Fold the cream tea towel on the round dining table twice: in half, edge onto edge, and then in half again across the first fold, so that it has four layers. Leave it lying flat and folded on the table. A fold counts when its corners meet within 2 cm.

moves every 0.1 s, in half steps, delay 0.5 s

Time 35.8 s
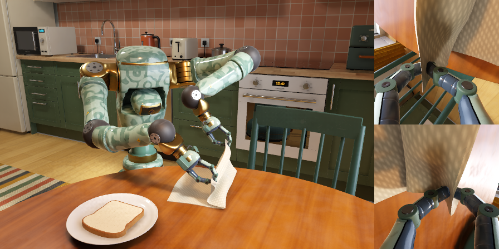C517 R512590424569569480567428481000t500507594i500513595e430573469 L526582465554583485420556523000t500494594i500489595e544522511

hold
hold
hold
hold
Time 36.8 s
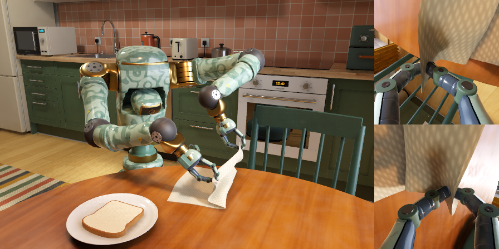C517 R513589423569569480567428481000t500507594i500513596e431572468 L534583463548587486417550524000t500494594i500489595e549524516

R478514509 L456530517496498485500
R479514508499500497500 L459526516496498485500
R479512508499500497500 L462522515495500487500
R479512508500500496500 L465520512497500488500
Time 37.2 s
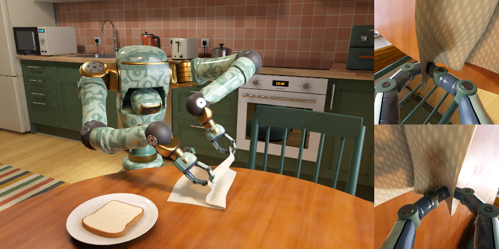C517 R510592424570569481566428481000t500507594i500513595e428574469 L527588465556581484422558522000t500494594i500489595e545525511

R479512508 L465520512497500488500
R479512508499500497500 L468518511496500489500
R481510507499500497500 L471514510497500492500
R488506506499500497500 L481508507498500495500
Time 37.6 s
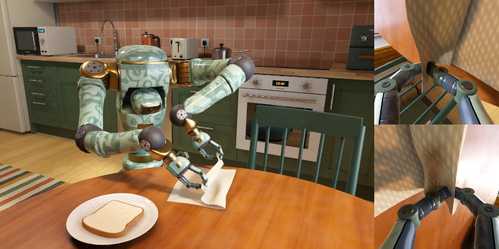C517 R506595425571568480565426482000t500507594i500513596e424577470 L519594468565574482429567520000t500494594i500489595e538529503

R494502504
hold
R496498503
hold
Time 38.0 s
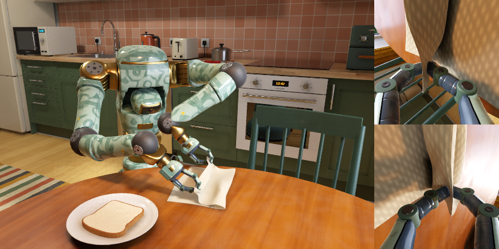C517 R502598426572566480564425482000t500507594i500513595e419580472 L512598470570568480434573519000t500494594i500489595e531533497

hold
Rt500521478i500464471 Lt500478478i500534472
Rt500512488i500471482 Lt500487487i500527483
Rt500492499i500488496 Lt500506499i500510497
Rt500479502i500501501 Lt500519502i500497502
Rt500479502i500503501 Lt500519501i500494502
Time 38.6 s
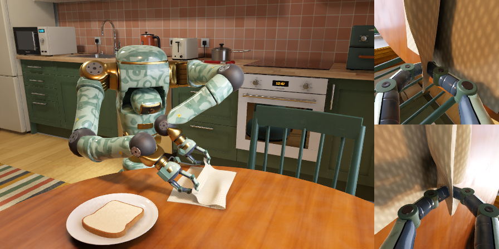C517 R501599427573566480563425482000t500507594i500513595e418581473 L511599470571567480436574518000t500494594i500489595e529535495

Rt500483502 Lt500516500i500492502
Rt500494501 Lt500506500i500496501
Rt500500501i500501500 Lt500500501
Rt500502500 Lt500498501
L499496502
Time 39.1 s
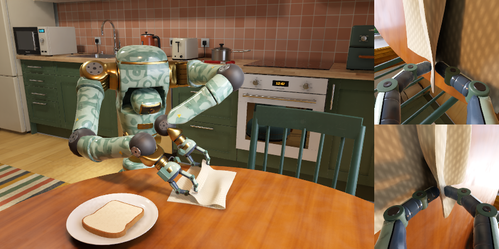C517 R501599427573566480563424482007t500493595i500511596e418581473 L511599470571567480436574518006t500507596i500490595e529535495

R496496503 L496496503
R494496504 L492498503
R487496505 L488498503
R479498508502500505500 L481498507501500503500
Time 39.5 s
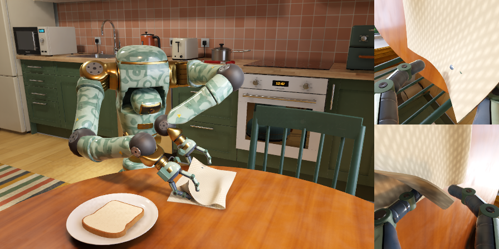C517 R501599427573566480563424482021t500483597i500515597e418581473 L511599470571567480436574518021t500517597i500484597e529535495

R473496509503500508500 L473498509503500508500
R469496510504500511500 L469496510504500511500e493498497
R469494510503500512500 L469494510505500513500
R472484509505500518500 L472484509505500518500
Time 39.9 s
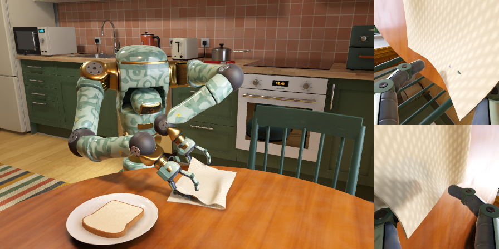C517 R500598427573566480563424482020t500484597i500515597e417581473 L510599471571567480436574518020t500516597i500484597e529535495

R476474509507500523500 L478474509506500520500
R486462507506500525500 L484462506507500523500
R494452504506500525500 L494454504507500523500
R504446500507500523500 L504446500505500522500
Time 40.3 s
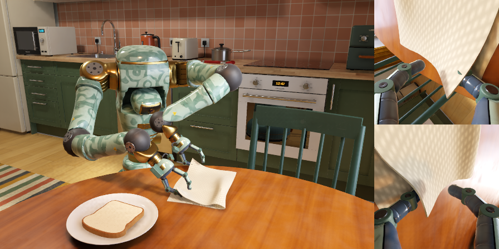C517 R495598428568571481568429481020t500484597i500515597e414581472 L505598472567571481431570520020t500516597i500484597e527535494

R509448500506500520500 L510448498505500518500
R506466501505500513500 L504468500504500511500
hold
L497498501
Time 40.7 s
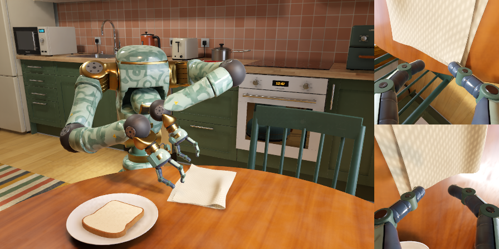C517 R491592429556582484579442478020t500484597i500515597e413576469 L501592473555582484421557523020t500516597i500484597e530531496

hold
R494500504498498499500t500493500i500507500 L499500502499500502500t500506500i500494500
R486500511493486501500t500481500i500519500 L507504499500500504500t500518500i500482500
R478500518488472503500t500472500i500530500 L512506497504500506500t500521500i500479500
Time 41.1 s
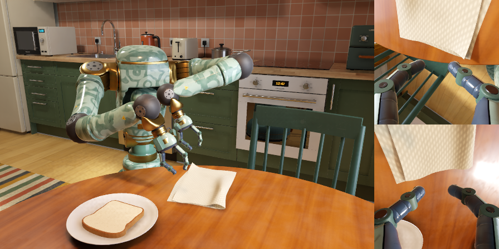C517 R492584429545589488585454476020t500484597i500515597e420568464 L502584473546588487415547524020t500516597i500484597e537526502

R474500521485468504500t500474500i500528500 L517508497503500508500
R474500521485468504500t500484499i500518499 L517508497502500510500t500507499
R475500519485466504500 L517510497502500510500
R473500520485466504500 L514510498504500511500
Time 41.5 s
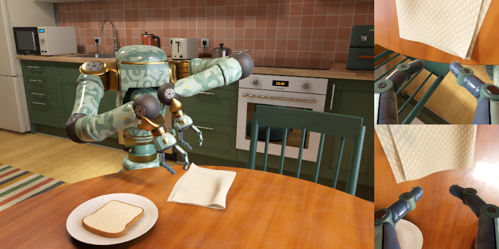C517 R492584429545588488586453478027t500480597i500518597e420567464 L503584473545588487415547524027t500519597i500482597e537526502

R473500520484468506500 L514512498504500511500
R474500521484468506500 L512514497504500511500
R475500519485466504500 L512514499503500512500e515508516
R475500519485466504500 L509514500503500512500
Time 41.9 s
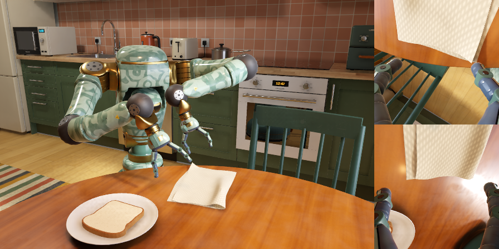C517 R487584433545588489589455504083t500451597i500549597e414569465 L507586472539591489412540525063t500538597i500463597e541528506

R474500521485468504500 L507516499503500512500
R474500521485468504500 L504520500503500512500
R474500521485468504500 L501520503502500510500
R474500521486466507500 L498518504502500505500
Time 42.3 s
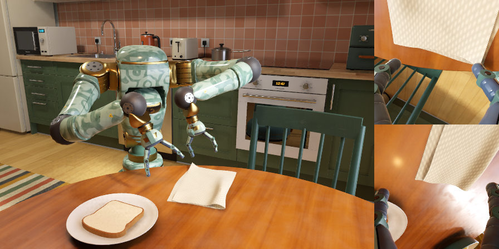C517 R482584437545589489586460531083t500450596i500550597e408569465 L510589471531595491409532526064t500538596i500463597e545530509

R474500518486466507500 L496518505
R474498518485468504500 L496518505
R474500521485468504500 L495518506500500500500
R474500521485468504500 L497516507
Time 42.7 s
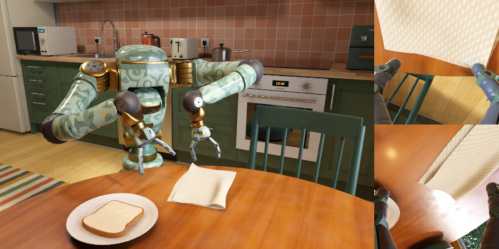C517 R477584441545589490577468555083t500450596i500550597e402569466 L512593471522597493406523527064t500538596i500463597e548532512

R475500519485466504500 L497516507
R475500519485466504500 L496512505
R474500521485468504500 L496506503
R474500521484468506500 L496500503
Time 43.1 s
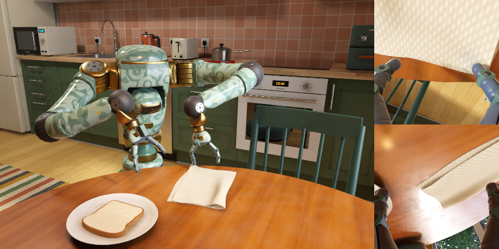C517 R472584445543590491562478575083t500450596i500550597e397568467 L511597471521598494406522527064t500538596i500463597e548535512

R475500519484468506500 L497486501501500503500t500501500
R476500517487470505500 L497472496503500508500
R483500512492482503500 L504474486504500515500
L512484475505500518500
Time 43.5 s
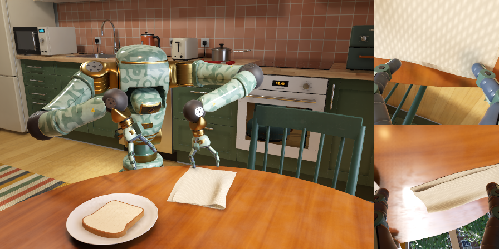C517 R467584449543590492542489590083t500450596i500550597e391567468 L511600472520598494406521527063t500537596i500463597e548537512

L520496467506500516500
L524502463504500515500
L530504461503500512500
L528506465502500510500
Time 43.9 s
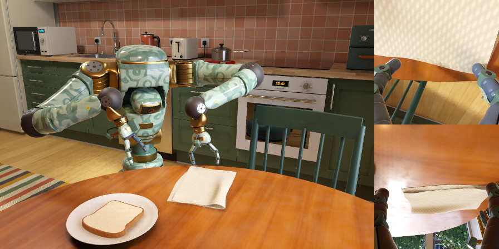C517 R463584453541591491521500598083t500450596i500550597e386565470 L511596471516599496405517527064t500538596i500463597e548536513

L514504480
L503500495
L497498501500500500500
hold
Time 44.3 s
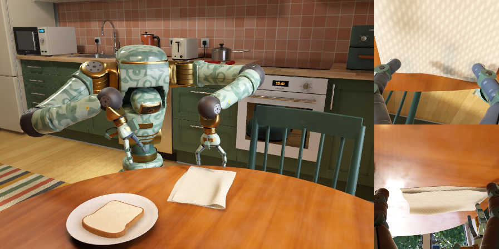C517 R463584453541591491520500598083t500450596i500550597e385565470 L516596464504600499404504527064t500538596i500463597e549537514

L496502503
L496514503e494504490
L497526501
L497526501
L500522504
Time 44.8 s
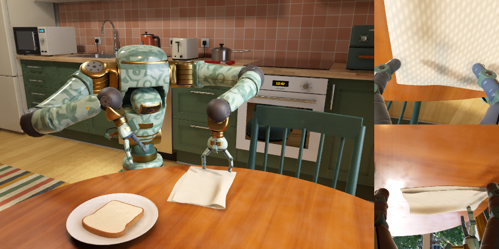C517 R463584453541591491520500598083t500450596i500550597e385565470 L519597460500600500404501527064t500538596i500463597e549538514

L510512511500498500500
L519504520500494500500
L524504525500494500500i500499500
L528504524500494500500
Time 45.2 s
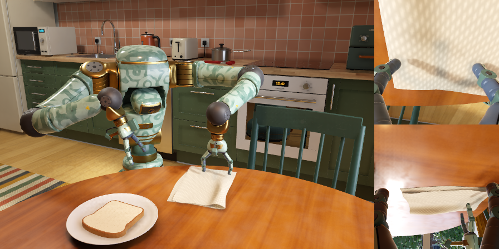C517 R463584453541591491520500598083t500450596i500550597e385565470 L519600460500600500404500527064t500538596i500463597e548538513

L529504527500492500500t500498501
L531504528501492498500i500498500
L532504531503492499500t500497501
L534504532502492501500
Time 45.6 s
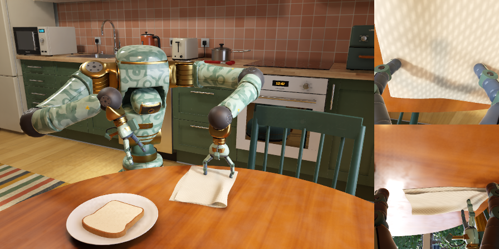C517 R463584453541591491520500598083t500450596i500550597e385565470 L521602461500600500403500526065t500539596i500463597e550540515

L531504528500492500500t500496501
L525504523i500498500
L513502515t500496500
L505498509501498498500t500495500i500498500
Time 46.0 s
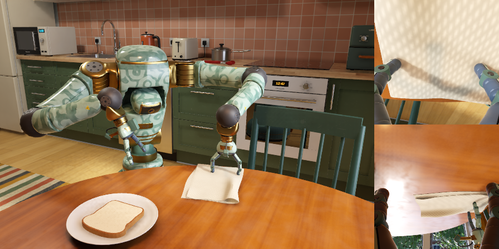C517 R463584453541591491520500598083t500450596i500550597e385565470 L527602466500600499402501521066t500540596i500463597e554540521

L500488504
L498476504500502500500
L497466505496516500500t500501500i500501500
L498462510489528499500t500503500e508484521
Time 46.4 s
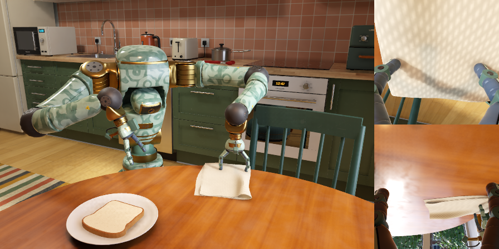C517 R463584453541591491520500598083t500450596i500550597e385565470 L534602471500600499401500516066t500540596i500463597e557540528

L498466513487532500500e507486523
L499474515487532498500t500496500i500505500
L498482514486532498500i500505500
L498488514483532499500i500505500
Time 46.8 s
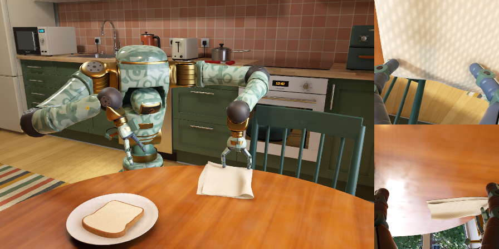C517 R463584453541591491520500598083t500450596i500550597e385565470 L535600472500600500401500516063t500535596i500461597e557539529

L497490516481530498500i500505500
L497490516479530497500
L497492516479530497500t500499500
L497494516481530498500t500501500i500502500
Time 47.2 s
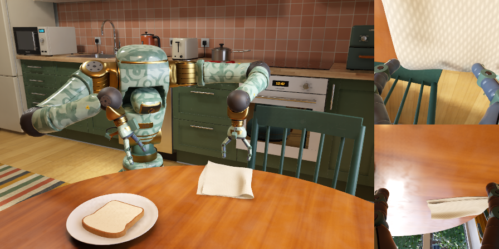C517 R463584453541591491520500598083t500450596i500550597e385565470 L535593474499600491407503537063t500537596i500463597e559536535

L496494518482530496500t500494500i500511499
L495494515482530496500t500499500i500501500
L495496515481530498500t500499500i500498500
L496498514479530497500
